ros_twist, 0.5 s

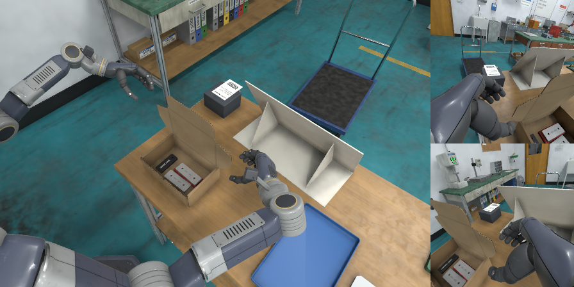R 587 -248 1062, -12 72 -69, 95 27 12, 55, tips 15 11 125, 21 81 126, 4 81 126, -13 82 121, -27 83 109. L 584 186 1075, 1 -75 -67, -100 5 -8, 51, tips 15 -14 124, 21 -80 125, 4 -80 125, -12 -80 122, -28 -82 109. Base. Camera 241 -492 1708, 44 43 -79, 69 -72 0

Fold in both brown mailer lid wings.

right_twist: {linear: {x: 0.049, y: 0.016, z: 0.002}, angular: {x: 0.16, y: 0.21, z: -0.44}}
right_gripper: {position: 0.044}
right_thumb: {thumb_x: 0.000, thumb_y: 0.004, thumb_z: -0.001}
right_index: {index_x: 0.002, index_y: -0.007, index_z: -0.001}
right_middle: {middle_x: 0.000, middle_y: -0.003, middle_z: 0.001}
right_ring: {ring_x: 0.000, ring_y: -0.006, ring_z: 0.000}
right_little: {little_x: 0.000, little_y: -0.006, little_z: 0.000}
left_twist: {linear: {x: 0.030, y: -0.036, z: -0.038}, angular: {x: -0.13, y: 0.09, z: 0.16}}
left_gripper: {position: 0.042}
left_thumb: {thumb_x: 0.000, thumb_y: -0.013, thumb_z: 0.000}
left_index: {index_x: 0.000, index_y: 0.005, index_z: 0.000}
left_middle: {middle_x: 0.000, middle_y: 0.006, middle_z: 0.000}
left_ring: {ring_x: 0.000, ring_y: 0.008, ring_z: 0.000}
left_little: {little_x: 0.000, little_y: 0.007, little_z: 0.000}
cmd_vel: {linear: {x: 0.000, y: 0.000}, angular: {z: 0.000}}
